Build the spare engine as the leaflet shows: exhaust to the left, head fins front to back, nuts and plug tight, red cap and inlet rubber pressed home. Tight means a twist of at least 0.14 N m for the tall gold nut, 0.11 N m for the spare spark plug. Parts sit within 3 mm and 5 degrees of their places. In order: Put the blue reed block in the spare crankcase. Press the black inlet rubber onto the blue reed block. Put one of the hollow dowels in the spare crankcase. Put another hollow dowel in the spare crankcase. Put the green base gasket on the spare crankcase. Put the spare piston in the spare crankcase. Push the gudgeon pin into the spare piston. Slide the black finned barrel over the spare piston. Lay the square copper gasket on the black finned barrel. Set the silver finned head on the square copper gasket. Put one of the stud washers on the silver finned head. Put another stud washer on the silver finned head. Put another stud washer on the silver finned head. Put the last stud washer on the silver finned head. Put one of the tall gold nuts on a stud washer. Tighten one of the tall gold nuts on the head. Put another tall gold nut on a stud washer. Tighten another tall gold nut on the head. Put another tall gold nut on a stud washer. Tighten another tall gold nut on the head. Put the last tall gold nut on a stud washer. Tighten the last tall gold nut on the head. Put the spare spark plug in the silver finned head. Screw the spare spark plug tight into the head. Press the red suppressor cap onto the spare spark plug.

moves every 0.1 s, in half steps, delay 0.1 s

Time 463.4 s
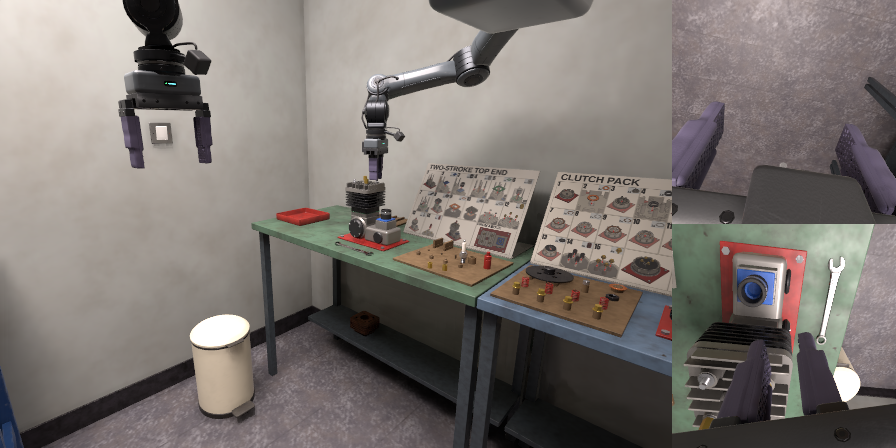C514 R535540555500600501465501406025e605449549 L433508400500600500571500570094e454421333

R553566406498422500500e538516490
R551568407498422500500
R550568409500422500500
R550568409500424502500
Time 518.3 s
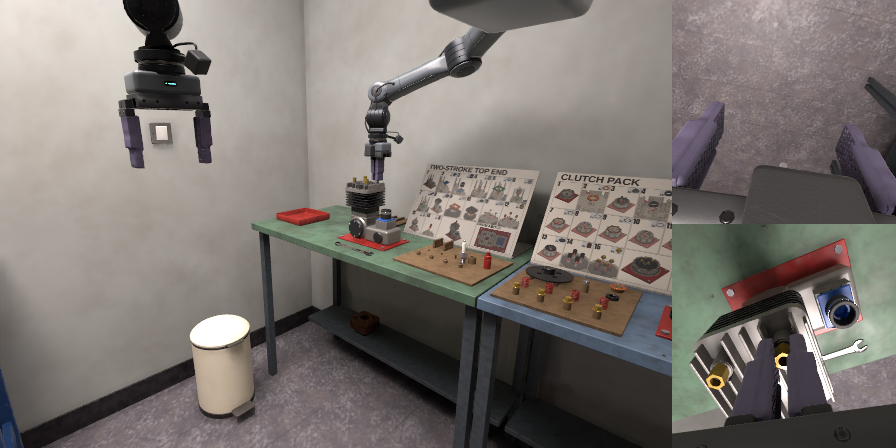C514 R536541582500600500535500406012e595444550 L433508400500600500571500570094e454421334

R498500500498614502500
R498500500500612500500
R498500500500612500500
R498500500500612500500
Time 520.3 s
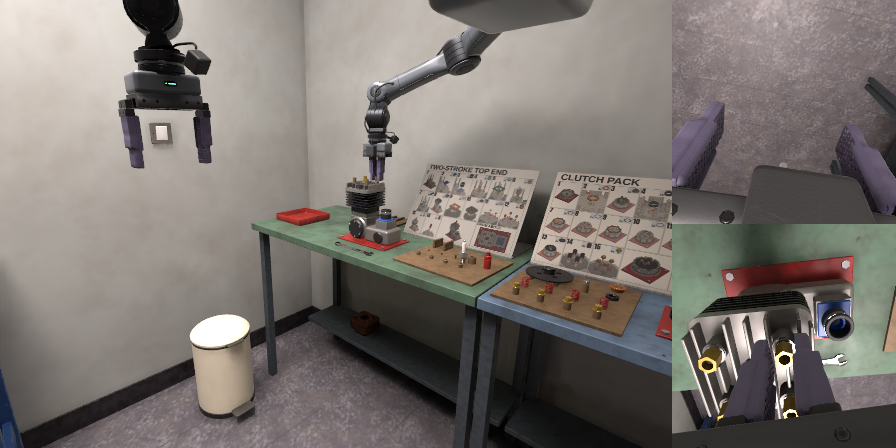C514 R535541582500600500587500451019e594441551 L433508400500600500571500570094e454421333

R500498500500386500500
R500500500500386500500e497476506
R500500500500386502500
R500500500500386502500
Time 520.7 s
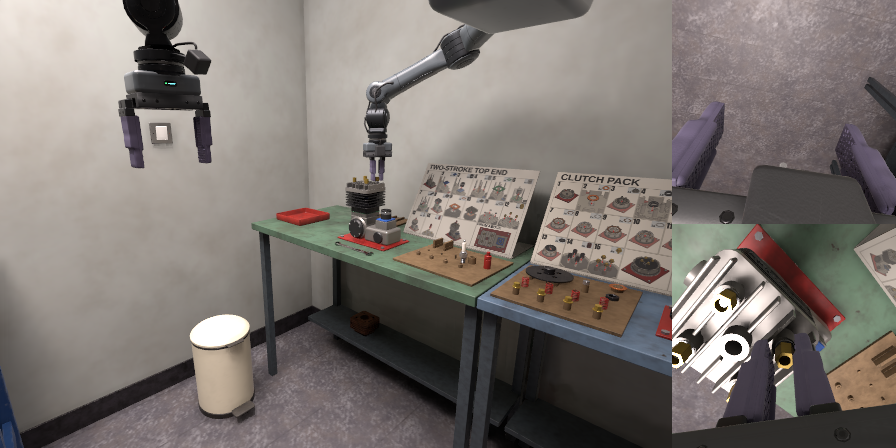C514 R535541582500600500593500537019e593436553 L433508400500600500571500570094e454421334

R500500500500388500500
R498500500500386500500
R498498500500386500500
R502498500500388500500e489470504
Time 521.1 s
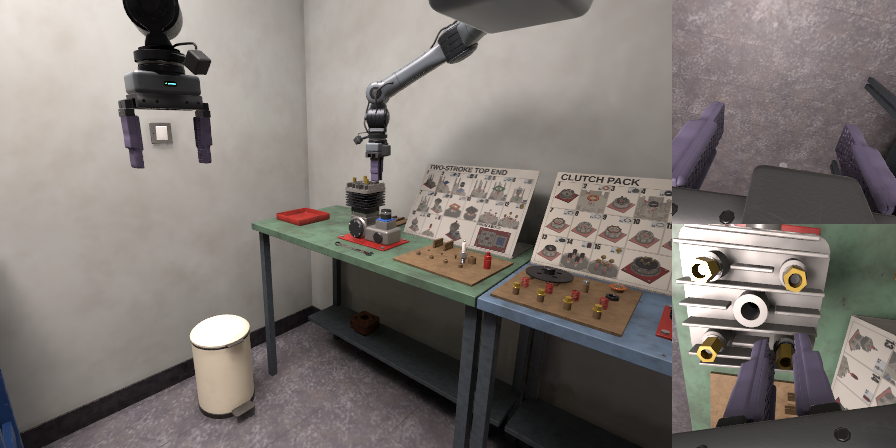C514 R535541582500600500531500595019e591432554 L433508400500600500571500570094e454421334

R500500500500386500500
R500500500500386500500
R500500500500386502500
R500500500500394502481
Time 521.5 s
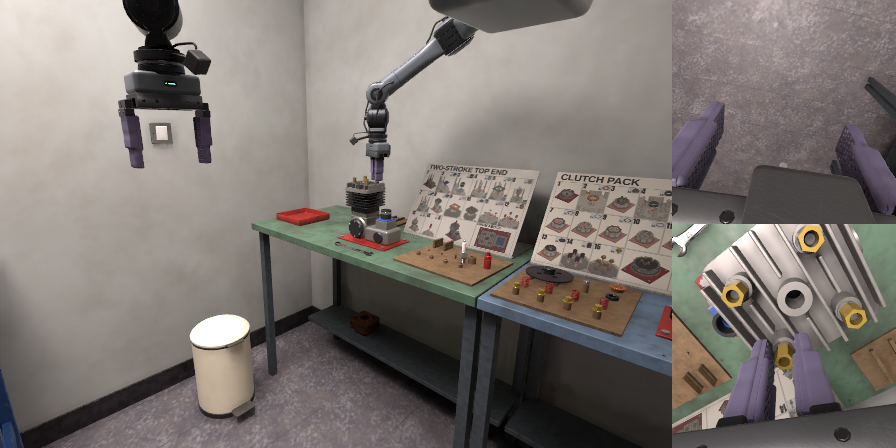C514 R535541582500600500447500585019e588426554 L433508400500600500571500570094e454421334

R500500500500436500500
R500500500500480500500
hold
R500500500500500500500
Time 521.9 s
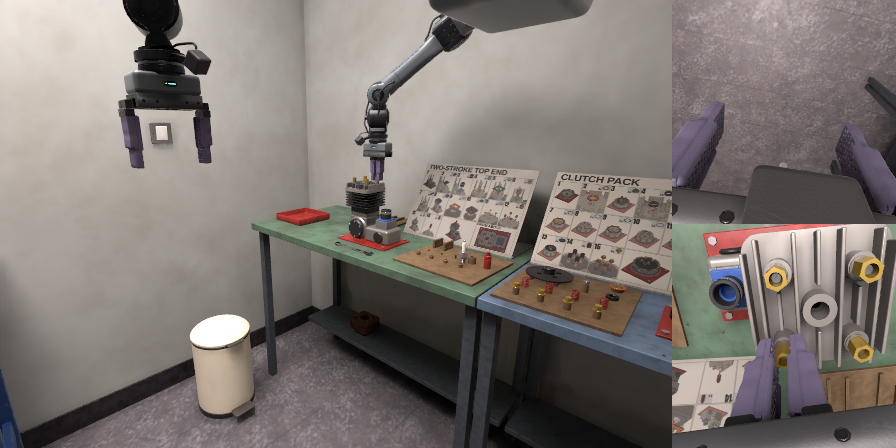C514 R536541582500600499425500566012e587424554 L433508400500600500571500570094e454421334

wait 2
R498500500500548500500
R498500500500598500500
R500500500500612500500
R500500500500612500500
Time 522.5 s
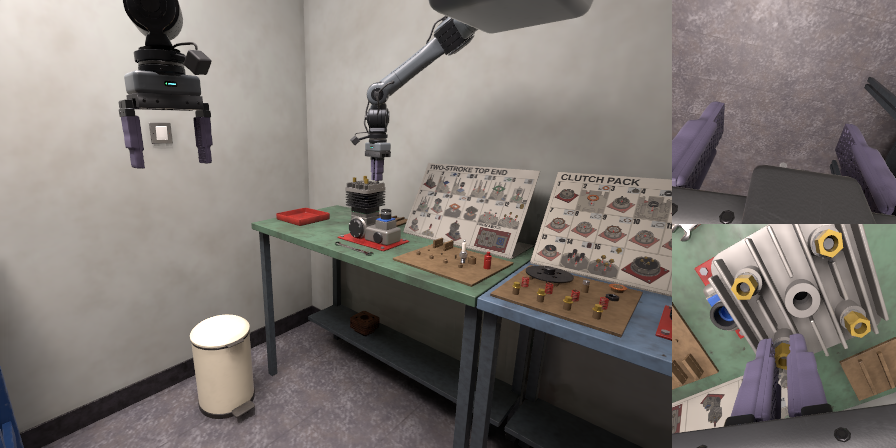C514 R535541582500600500474500596012e589428554 L433508400500600500571500570094e454421334

R500500500500612500500
R500500500500612500500
R500500500500612500500
R500500500500612500500
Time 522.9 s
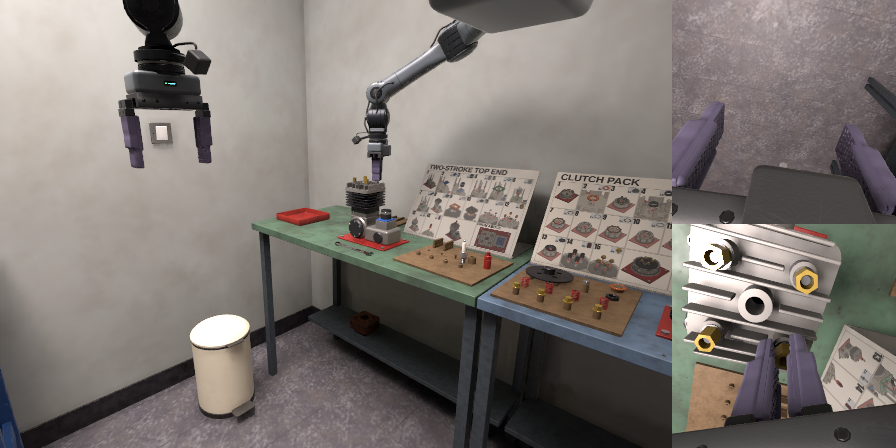C514 R535541582500600500557500582012e592433554 L433508400500600500571500570094e454421334

R498500500500614500500
R498500498500614500500
R498500498500612500500
R498500498498612502500e505514497
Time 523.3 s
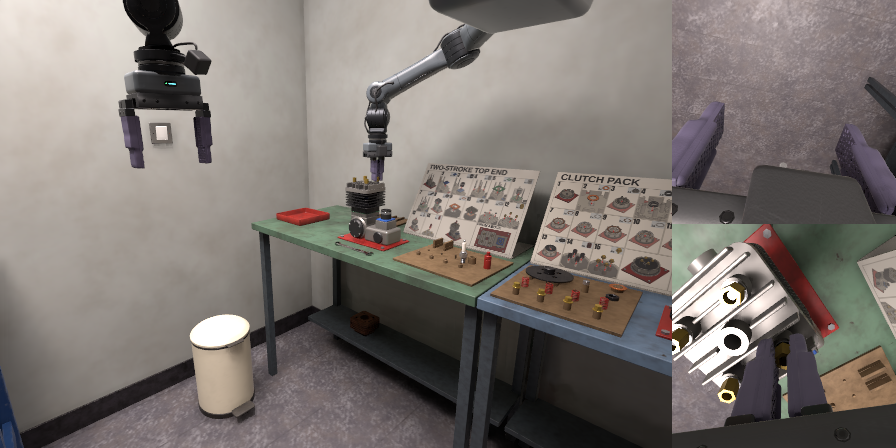C514 R536541582500600501600500509012e593438552 L433508400500600500571500570094e454421334

R498500498498612502500
R498500498500612500500
R498500498500612500500
R498500500500612500500
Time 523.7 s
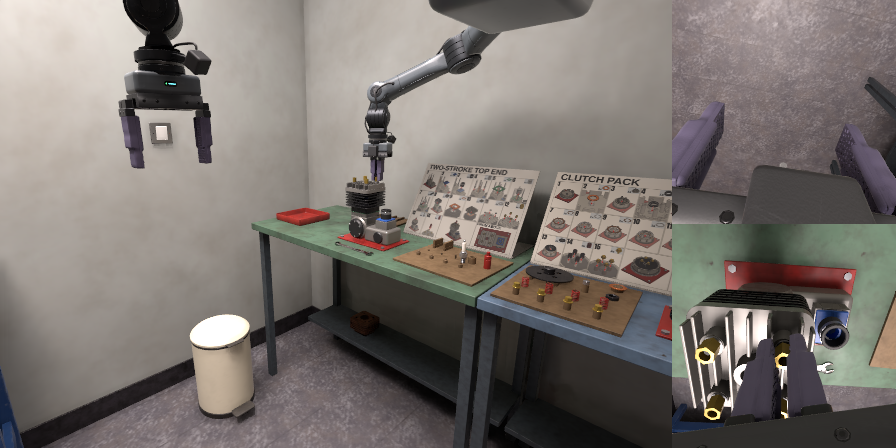C514 R536541582500600500571500430012e595442551 L433508400500600500571500570094e454421334

R498500500500612500500
R498500500500612502500
R498500500500614502500
R498500500500614500500
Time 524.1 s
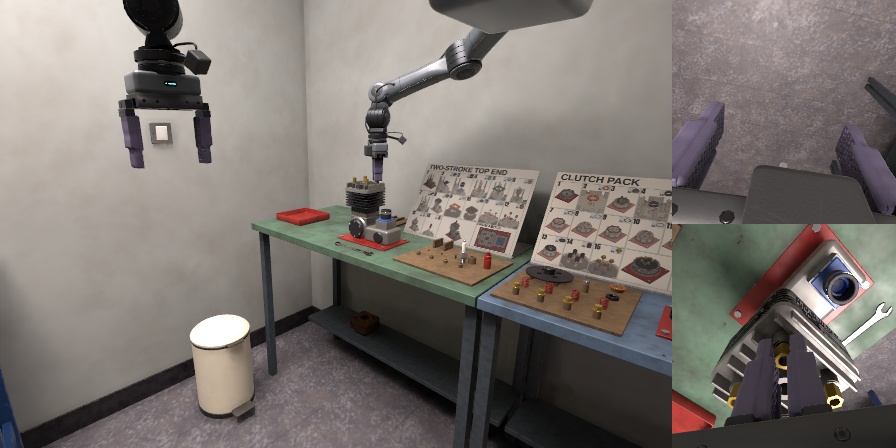C514 R536541582500600500492500400012e595447549 L433508400500600500571500570094e454421333

R498500500500612500500
R498500500500612502500
R498500500500612502500e501510496
R498500500500606500514
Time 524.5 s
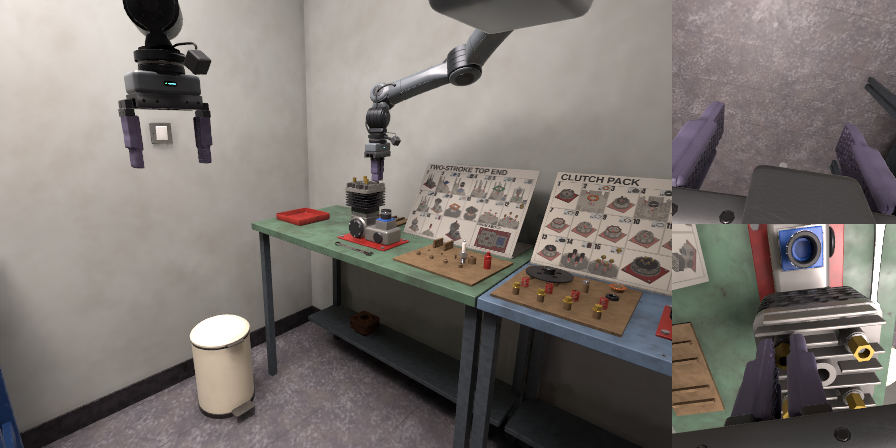C514 R536541582500600500418500442012e595450548 L433508400500600500571500570094e454421333

R498500500500568500507
R498500500500522502500
R498500500500460502500
R500500502500410500500
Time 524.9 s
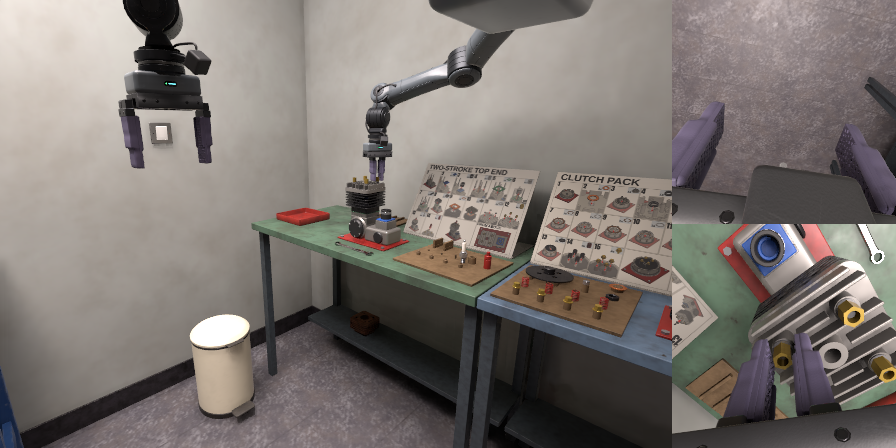C514 R535541582500600500410499456021e595451547 L433508400500600500571500570094e454421334

R502500502500390500500
R502500500500386500500
R500500500500386500500
R498500500500386500500
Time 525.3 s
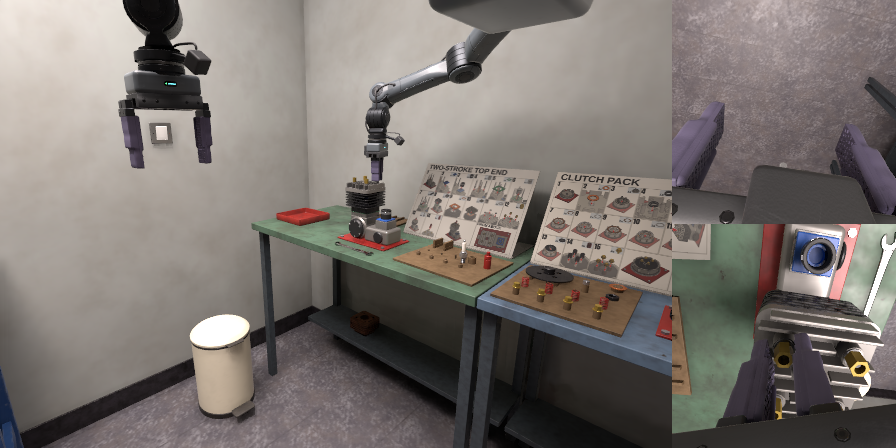C514 R535541582500600500475500403019e595447549 L433508400500600500571500570094e454421334

R500500500500386500500
R502500500500386500500
R500500500502386500500
R500498500502388500500
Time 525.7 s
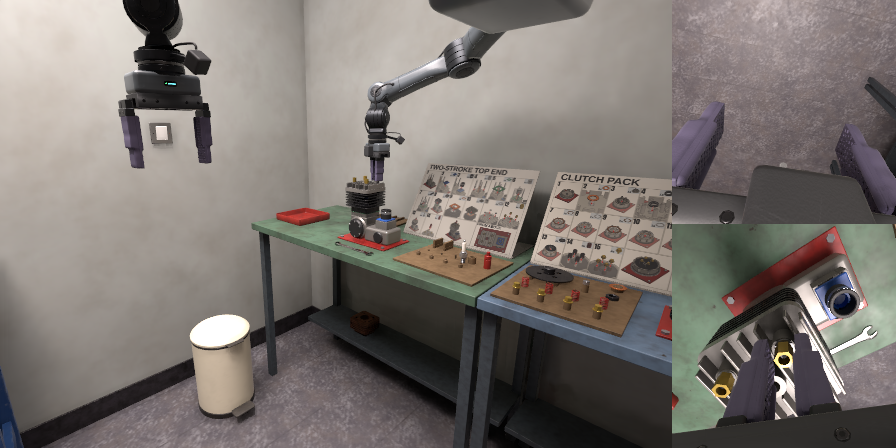C514 R535541582500600500559500419019e594443550 L433508400500600500571500570094e454421334

R500500500500388500500e496474510
R500500500500386500500
R500498500500386500500
R500500500500386500500
